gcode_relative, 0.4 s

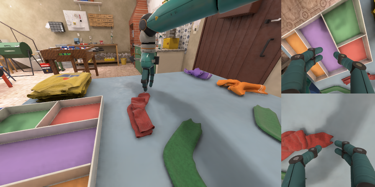R 607 -160 50, 0 0 -100, 83 -55 0, 33, tips 0 -26 146, 12 25 147, -12 25 147. L 419 241 143, 0 0 -100, 87 -50 0, 27, tips 0 23 146, 12 -22 147, -12 -22 147. Base. Head -14 29. Camera 196 -23 243, 85 -22 -48, -25 -97 0

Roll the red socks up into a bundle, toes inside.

T1 G91 G1 X4.7 Y2.9 Z-21.3 A0.0 B0.0 C0.0 S33.8
